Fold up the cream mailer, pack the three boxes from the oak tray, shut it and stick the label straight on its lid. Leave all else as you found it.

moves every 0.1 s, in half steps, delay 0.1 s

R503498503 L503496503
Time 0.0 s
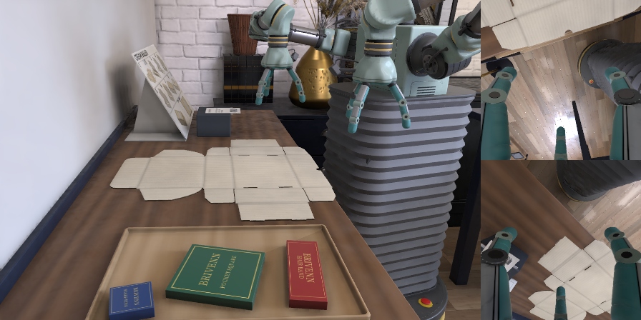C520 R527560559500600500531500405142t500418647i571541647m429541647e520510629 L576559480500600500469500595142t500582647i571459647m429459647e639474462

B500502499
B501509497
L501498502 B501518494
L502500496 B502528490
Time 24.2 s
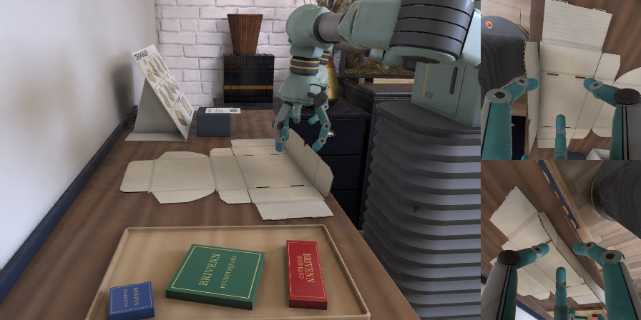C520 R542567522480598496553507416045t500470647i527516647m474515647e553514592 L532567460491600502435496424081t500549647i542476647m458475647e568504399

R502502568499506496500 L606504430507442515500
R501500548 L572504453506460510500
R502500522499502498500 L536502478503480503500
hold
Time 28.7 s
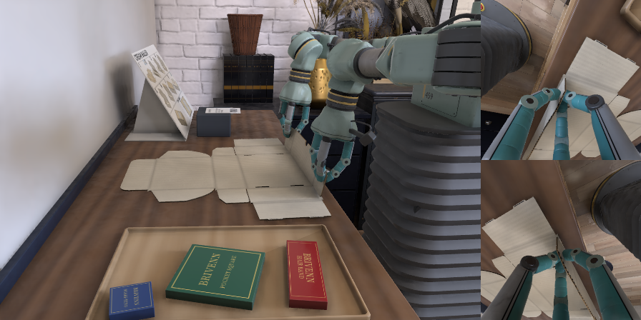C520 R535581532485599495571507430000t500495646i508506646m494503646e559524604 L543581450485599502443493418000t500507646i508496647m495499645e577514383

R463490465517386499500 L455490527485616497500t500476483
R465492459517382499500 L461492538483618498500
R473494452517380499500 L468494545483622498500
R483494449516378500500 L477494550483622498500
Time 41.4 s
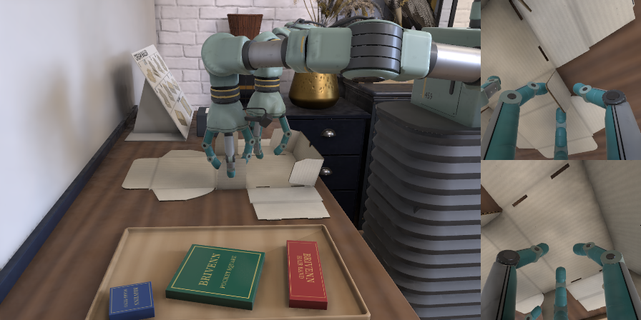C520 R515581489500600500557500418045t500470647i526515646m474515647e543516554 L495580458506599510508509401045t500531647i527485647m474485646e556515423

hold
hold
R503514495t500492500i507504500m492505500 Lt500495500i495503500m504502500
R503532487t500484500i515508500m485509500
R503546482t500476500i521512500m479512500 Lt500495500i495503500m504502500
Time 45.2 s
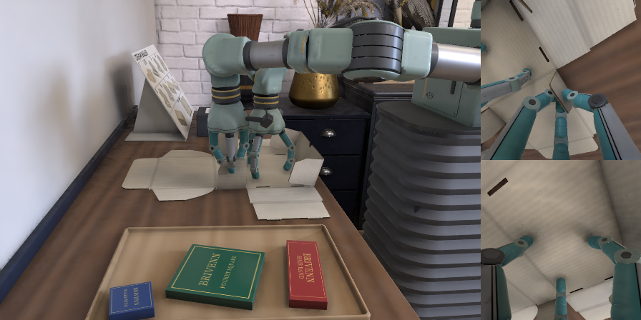C520 R515590486501600499557499418097t500443646i548528647m451529647e543523551 L495580458506599510508509401000t500510646i505497646m495497646e555515423

Rm493504500 L523486494497500537500
L533484496497500549500t500476485e539474400
Rm494503500 L538484499496500555500
Rt500503499i497498500m502498500 L541488502496500558500
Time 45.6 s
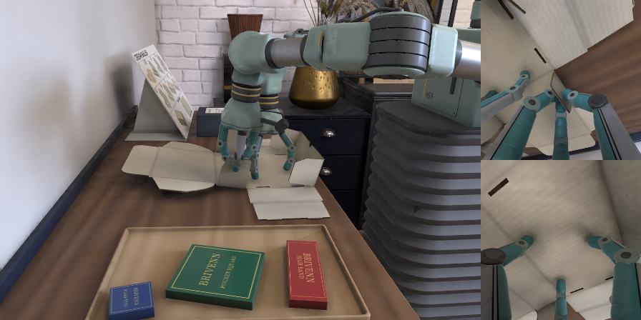C520 R515590486500600499557499418098t500444647i548528647m449530647e543523550 L498578457483598507506508400000t500510646i504497647m495497646e560512410

Rt500507499i491495499m509494500 L544490503496500558500
Rt500511499i485491499m514491500 L544496503498500557500t500476484
Ri486492500 L544498505498500551500
Rt500507500i490495500m512493500 L541502505498500535500
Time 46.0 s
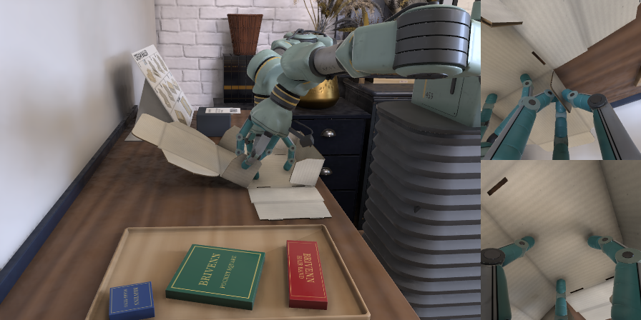C520 R515590485500600499558499418094t500447646i546526646m450529646e543523550 L504577458449586504503507400000t500510646i504497646m494497646e567510397

Rt500501500i496498501m509495500 L538504505496502517500
R502522506t500498501i498500501m505497501 L532508504496502501500
Rt500497501i500501501m503499501 L531510503495502491500
Rt500496501m502499501 L528512503496502483500
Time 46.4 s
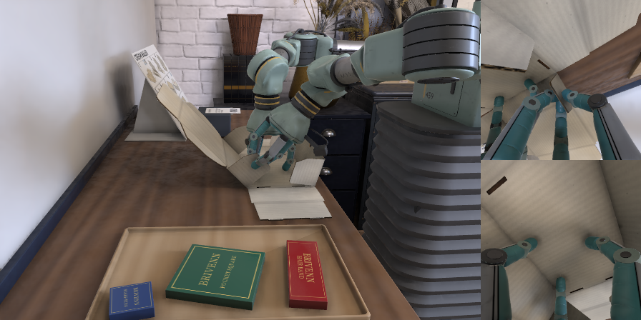C520 R516590485500600499558499418087t500451646i545525646m453527646e543523550 L509578458440580504501506400000t500510646i504497646m494497646e569511394

Ri501502501m501500501 L525512502495502475500e495488512
Rt500495500i502502501 L523514502494502471500
Rm500500501 L520514502496502470500
L520516502494502468500
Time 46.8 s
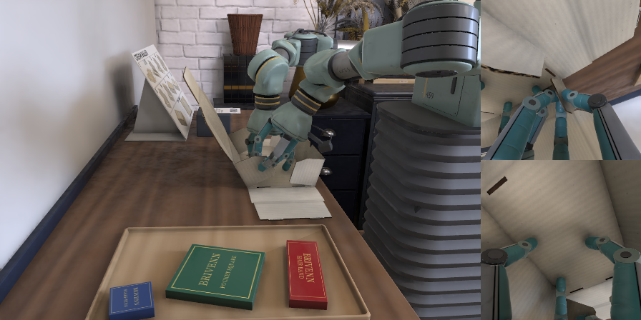C520 R516590485500600499558500418088t500450646i545525646m453527646e543523550 L513579459450586503500503400000t500510646i504497646m494497646e569509395

Rt500496500i502502501 L517516502496502470500
L517518502496500470500
R506514508 L514518501497500471500
R517486514 L514518501497500474500
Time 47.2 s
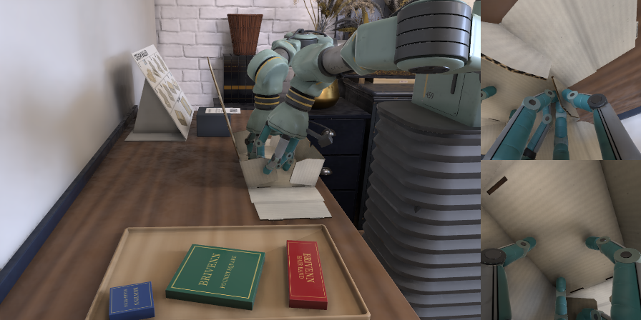C520 R515590485500600499558499418089t500448646i545525646m453527646e543523550 L516581459464593502500502400000t500510646i504497646m494497646e567508397

R526454522i503502501m499500500 L511518501496500480500
R530422532m502500500 L510514499496500485500
R528404537t500499500i502501500m499501500
R526402541m499501500 L507510499
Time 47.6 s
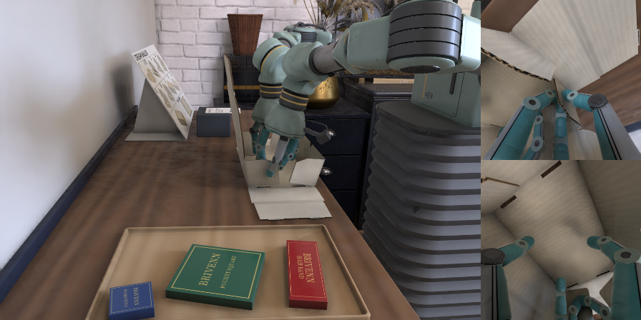C520 R519582489500600500558500418093t500445646i547527647m453527647e543519554 L517583459474596500499500400000t500510645i504497646m495497645e566508400

R522410555496510498500t500499500
R512430592481536493500
R502450631466562487500
R496464657455578483500
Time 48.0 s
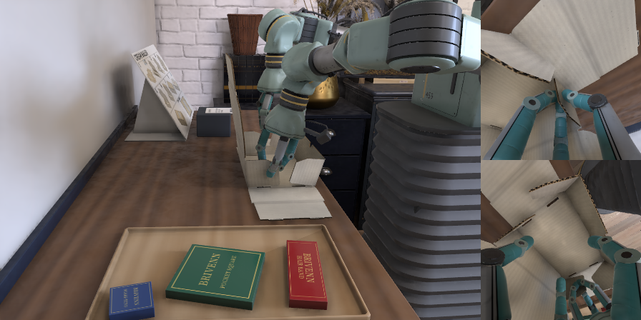C520 R522567501501600493547494412095t500444646i548528647m452528647e545510567 L517583459474597501499500400000t500510645i504497646m495497645e566508400

R494472661451572481500
R490486654446548485500
R486500645443520491500
R483510639441504495500
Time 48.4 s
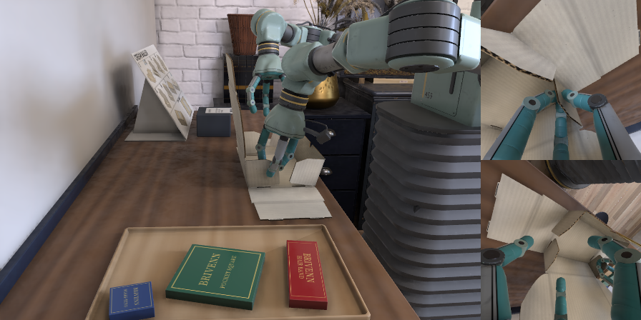C520 R520563529503592461509461408096t500444646i548528647m452528647e558520602 L517583460474597500499500400000t500510645i504497646m495497645e566508400

R479516634444500495500
R475526623455500496500
R470534614467500499500
R468540605476500499500
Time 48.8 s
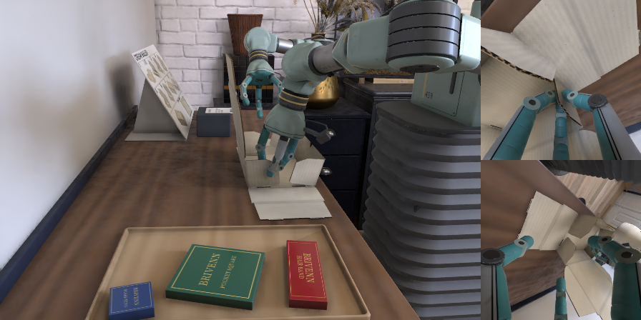C520 R515566552506575434506433426096t500444646i548528647m452528647e574532621 L517583460474597500499500400000t500510645i504497646m495497645e566508400

R470540592482500500500 L505508491510500497500
R482542559489500499500 L506510476544500500500
R494540524 L508512460578500500500e585602359
R502538493503500500500 L509514445598500502500t500477485e613628345
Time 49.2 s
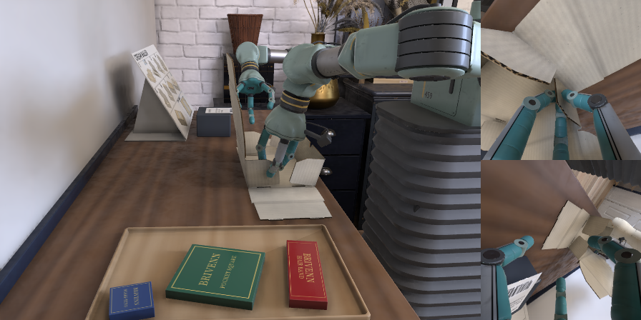C520 R510574567506567426506425434096t500444646i548528647m452528647e576536623 L517583459473595514499514401000t500509645i504497646m495497646e568511395

R504530483506500501500 L509512445592500504500
R503520487 L506510464561498504500
R503508497 L503506485
hold
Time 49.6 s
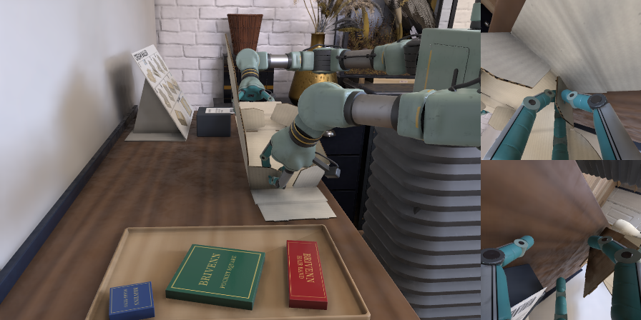C520 R510579565506568427506427432096t500444646i548528647m452528647e576539622 L518583452470577557497559419000t500509645i505497647m495495646e587530372

hold
hold
hold
hold
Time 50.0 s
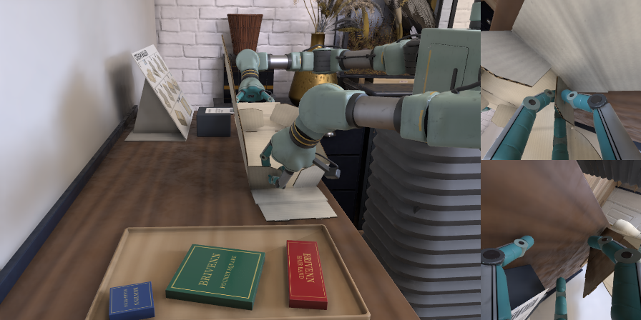C520 R510580566506568427506427432096t500444646i548528647m452528647e576539622 L518583452470576557497559420000t500509645i504497647m495495646e588531372

R502496496 Lm528519473
hold
R502498496
R500498497
hold
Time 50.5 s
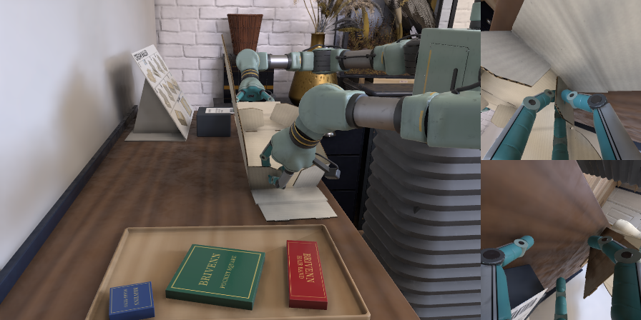C520 R510579565506568427506427432096t500444646i548528647m452528647e576539622 L518583452470576557497559420000t500509645i504497647m495495646e588531372

hold
R498490476490496501500t500502500i498499500m501499500
R493484451479494500500t500510500i491495500m509495500
R488480432472492497500t500512500i489494500m510494500
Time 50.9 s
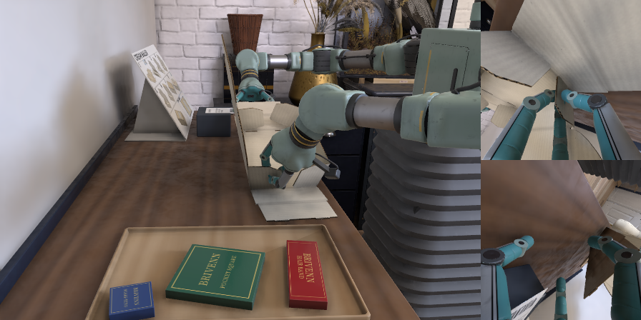C520 R510579564507567426506426433095t500444646i548528647m452528647e576539622 L518583452470576557497560420000t500509645i504497647m495495646e588531372

R488476429471492496500t500511500i490494500m510494500
R497458424476494496500t500503500i495497500m505497500
R507438424483496498500t500512498i484491497m516491497 L503506503495500497500
R512432433t500503500i496498500m504498500 L504504520461500496500
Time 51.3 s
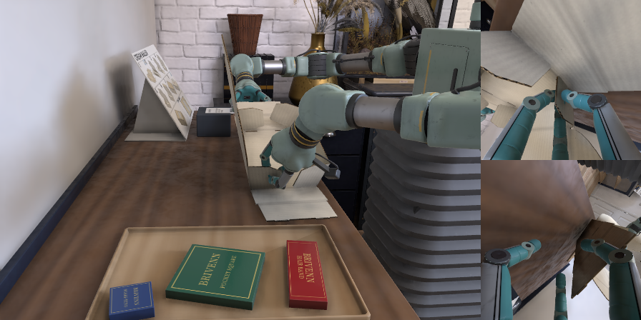C520 R508575552512554416507416447071t500456646i537521647m462522647e570543616 L518583452470576557497560420000t500509645i505497647m495495646e588531372

R509442445500500500500t500512498i486492497m514492497 L504502539422500494500
R507460452506502501500t500496501i507504501m495503501e485478489 L499500548397500492500m528518474
R506472451508500501500m494504501 L495502544396498491500
R508478441507500502500m490507502 L496502532410498489500
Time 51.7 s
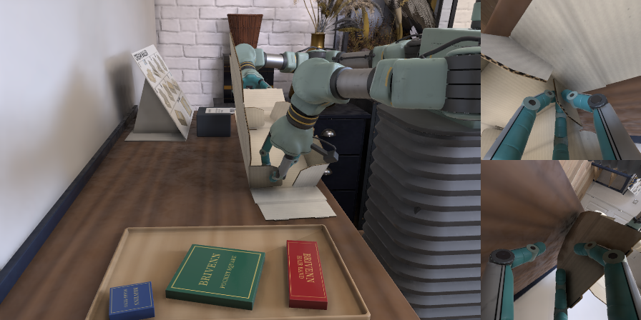C520 R510564540512552416507415448049t500465645i527515645m472516645e568540615 L518583456472592527498528404000t500510645i504496646m494497645e575518384

R512482430507500502500i506504501m492505501 L498504520428498492500t500476484
R514484423507500502500m494504501 L499504506455498493500
R514488423507500502500i503502501 Lt500474483
R512498433508500501500
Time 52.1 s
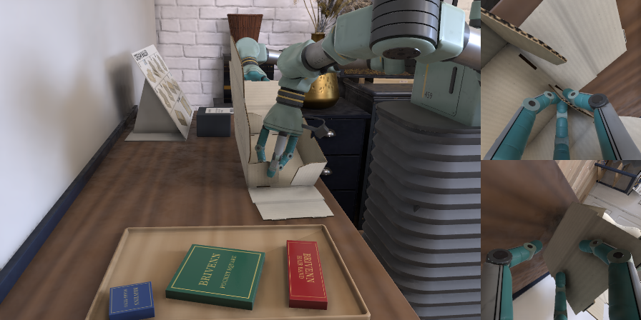C520 R511561530512556418508417445068t500459646i536520647m463520647e565538612 L517583460477596483499483402000t500512646i501495646m493499646e562503411

R509508448510500502500m499503500 Li473521473
R508514460514500501500m501502500
R506518466518500503500i500501500
R507522468527500504500m502500500 L504504499
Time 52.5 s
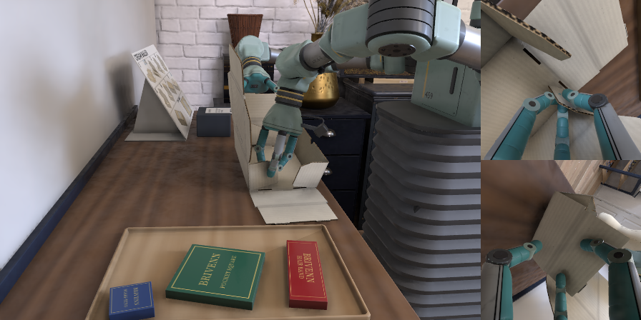C520 R513563519511561422509421440071t500459646i538521647m461523647e562538608 L517583460478596481499480402000t500511646i501495645m492500646e561503412

R505524472532500504500i499501499
R506518479524500504500m502499499
R504508489513500503500i498501500m502500500 Li473520473
hold
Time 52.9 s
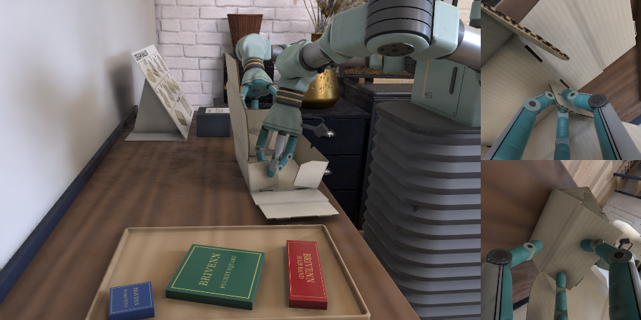C520 R513567515510573433510432428068t500459646i537521646m463521647e558534603 L517583460478596480500480402000t500511646i501495645m492500645e561503412

Ri498500500
Ri498500500
hold
R501502494503500500500 L507504499499500506500
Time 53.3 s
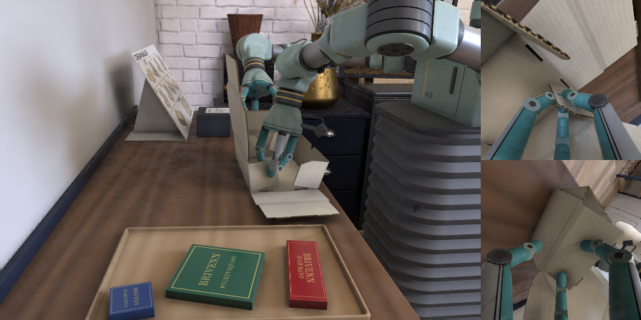C520 R513568515509574434511433427068t500459646i536521646m464521647e558533603 L517583460478596480500480402000t500511646i501495645m492500645e561503413

R498506488504500499500i499499500 L510504499497500513500
R496510493507500499500m500499500 L513504500497500518500
R497512503508500501500m499499500 L513504500498500517500
R498512504511500501500 L511504501499500511500
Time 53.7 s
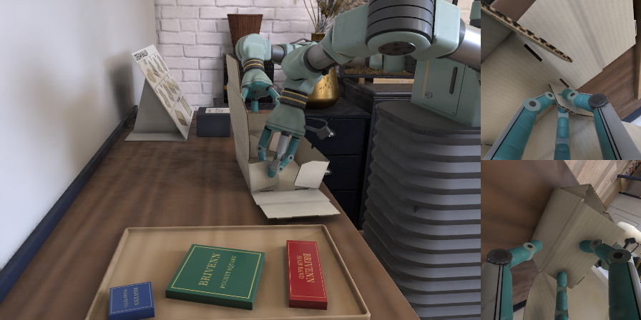C520 R513569514510575435511434425066t500459646i535521646m466522646e557533602 L518583460472594479501478402000t500511646i500495645m492500646e562502412

R502514493513500503500 L508502501
R505514481521500503500i500500501m499500500
R506516476532500504500i501500501
R505518478544502505500i501499501
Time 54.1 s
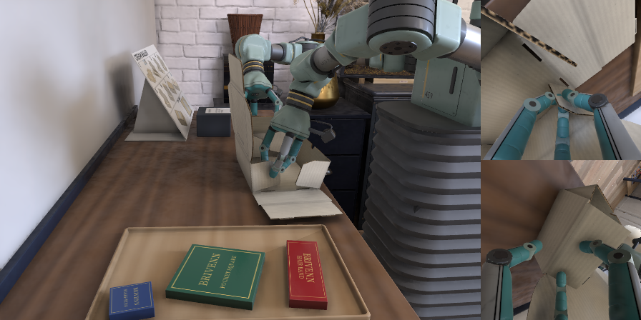C520 R513571514509580441512440421066t500459646i535521646m465521646e556532600 L519584460467592478503478402000t500511646i500495645m492501646e562502412

R505520481549502506500
R505526481550500507500i501498501m499499500
R506530479548500507500
R504528483536500506500i501499501m498499501
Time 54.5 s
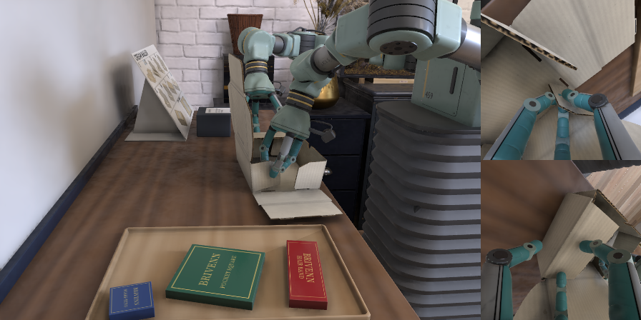C520 R513574511505593464513463408066t500459646i535521646m465521646e551523590 L519584460467592479503478402000t500511646i500495645m492501646e562502412

R505528491523500502500
R502530496511500501500i502502502m499502502
Ri502503503
Ri502504503m498504502
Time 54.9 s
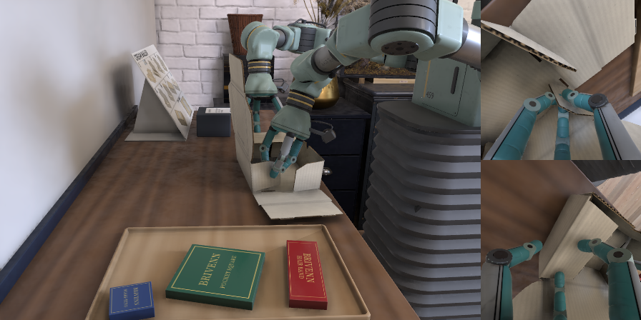C520 R513574510503597477514477404065t500459646i535518645m464518645e548517583 L519584460467592479503478402000t500511646i500495645m492501646e562502412

Rm498504502
R504524499496500498500i501505504m497504503
R504512505482500497500m497505503
R503502519461500494500i501506504
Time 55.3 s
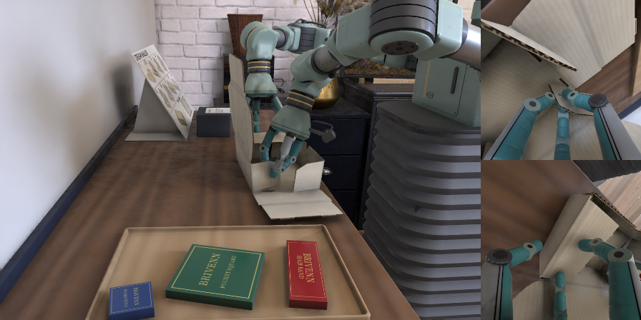C520 R513574510503597477514476404065t500459646i536518645m465518645e548518583 L519584460467592479503478402000t500511646i500495645m492501646e562502412

R499492540438500492500m497504502
R497486547437502493500i502504501
R497488537458502496500i501501500
Ri501499499m501498499
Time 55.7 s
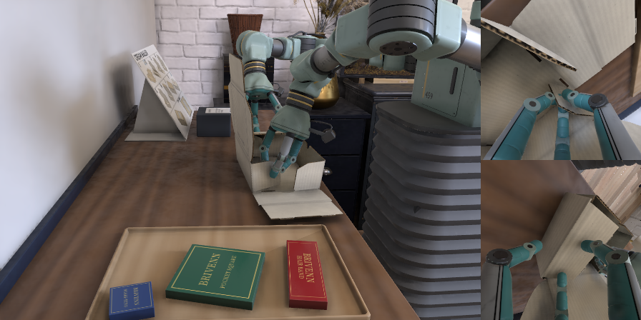C520 R513572514508585448512447416071t500458646i536524649m462524648e555529597 L519584460467592479503478402000t500511646i500495645m492501646e562502412

R503496500i500498499m502497498
Ri500497499
Ri499497499
R502498499i499497499
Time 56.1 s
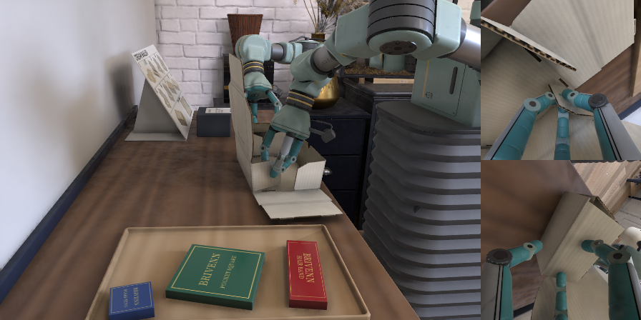C520 R512572516509581442511441420069t500458646i537523648m464521647e556531600 L519584460467592478503478402000t500511646i500495645m492500646e562502412

R502498490497500500500i499497499
R503498479496500501500i499497499
R505502475510500502500
R505506478528500505500
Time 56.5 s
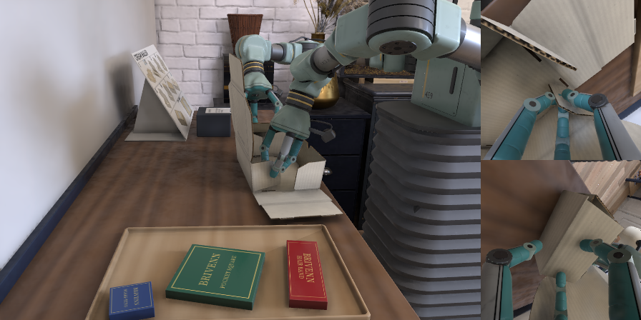C520 R513572515509580441511440421068t500458646i537520647m464521647e556532600 L519584460467592478502478402000t500511646i500495645m492501646e562502412

R505512481545500507500i498499500
R505516481549500506500
R503520482546500506500
R504522483539500506500
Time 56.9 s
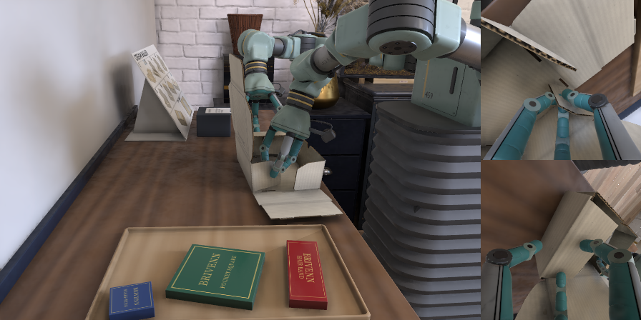C520 R513574512506591459513459410068t500458646i536521646m464521646e552525592 L519584460467592478502478402000t500511646i500495645m492500646e562502412

R503522485536500506500
R504522486532500504500
R502516490524500504500
Rm500499501
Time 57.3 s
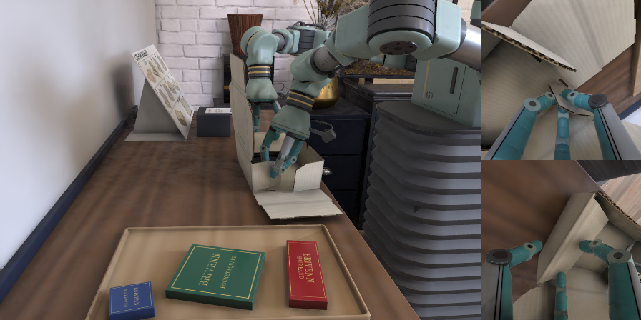C520 R513577509503598481514481403067t500458646i535521646m464521646e548518581 L519584460467592478502478402000t500510646i500495645m492500646e562502412

R503504500 Lt500476484
hold
hold
R500512497510500499500t500503500i497498500m503497500 L499498480512514495500
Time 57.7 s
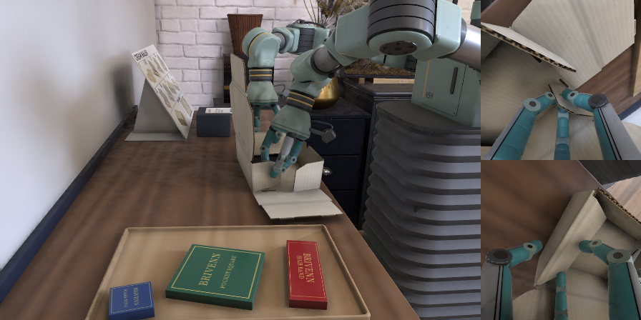C520 R513578509501599486514486402067t500458646i535520646m464521647e547517578 L519584460467592478502478402000t500510645i500495645m492500646e562502412

R499522496520500502500t500505500m505497499 L498496460525526489500
R498534491524500501500 L497494443535534486500
R498538494521500503500i496497500m505496499 L498494442535532486500
R498542501t500509498i487492497m512492497 L497496459524522491500
